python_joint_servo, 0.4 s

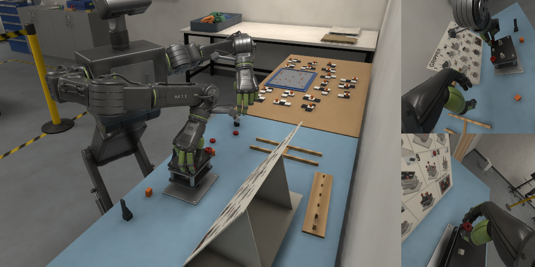R joints 100 -2 -102 88 86 -112 156, 436 5 127, 0 0 -100, 35 -94 0, 18, tips 17 32 124, 26 62 126, 6 68 127, -11 43 56, -22 42 51. L joints 128 87 -111 132 96 -64 10, 365 271 214, 1 0 -100, -80 60 -1, 30, tips 16 -24 124, 23 -69 126, 6 -69 126, -9 -40 66, -21 -39 60. Torso joints 374. Base. Camera 1053 -429 673, -69 52 -50, 61 79 -2
right.servo_j([1.743, -0.029, -1.788, 1.542, 1.501, -1.954, 2.727])
right.gripper.move(0.018)
right.move_thumb(0.017, 0.032, 0.124)
right.move_index(0.026, 0.062, 0.126)
right.move_middle(0.006, 0.068, 0.127)
right.move_ring(-0.011, 0.043, 0.056)
right.move_little(-0.022, 0.042, 0.051)
left.servo_j([2.236, 1.516, -1.939, 2.303, 1.679, -1.125, 0.175])
left.gripper.move(0.030)
left.move_thumb(0.016, -0.024, 0.124)
left.move_index(0.023, -0.069, 0.126)
left.move_middle(0.006, -0.069, 0.126)
left.move_ring(-0.009, -0.040, 0.066)
left.move_little(-0.021, -0.039, 0.060)
torso.move(0.374)
base.move(0.000, 0.000, 0.000)

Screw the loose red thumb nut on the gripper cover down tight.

right.servo_j([1.741, -0.031, -1.787, 1.538, 1.503, -1.956, 2.728])
right.gripper.move(0.031)
right.move_thumb(0.016, 0.024, 0.125)
right.move_index(0.025, 0.070, 0.125)
right.move_middle(0.006, 0.070, 0.125)
right.move_ring(-0.010, 0.040, 0.062)
right.move_little(-0.022, 0.040, 0.056)
left.servo_j([2.235, 1.512, -1.940, 2.299, 1.679, -1.124, 0.175])
left.gripper.move(0.029)
left.move_thumb(0.016, -0.025, 0.124)
left.move_middle(0.006, -0.069, 0.125)
left.move_ring(-0.010, -0.039, 0.065)
left.move_little(-0.021, -0.039, 0.059)
